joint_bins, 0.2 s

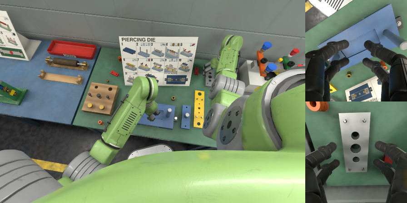R joints 36 22 32 32 148 103 45, 505 -502 54, 0 0 -100, 38 92 0, 66, tips 18 -41 147, 18 41 147, -18 41 147, -18 -41 147. L joints -46 -42 84 62 134 130 36, 314 -44 153, 0 -1 -100, 79 61 -1, 26, tips 19 21 147, 18 -21 146, -18 -21 146, -18 21 146. Torso joints 829. Base. Head -13 67. Camera 89 -15 831, 38 -9 -92, -23 -97 0

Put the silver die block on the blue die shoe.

128 128 129 125 129 125 129 134 128 128 128 128 128 128 128 128 128 128 128 128 142 106 122 149 135 117 67 52 128 128 128 128 128 128 128 128 128 128 128 128 130 128 128 128 128 128
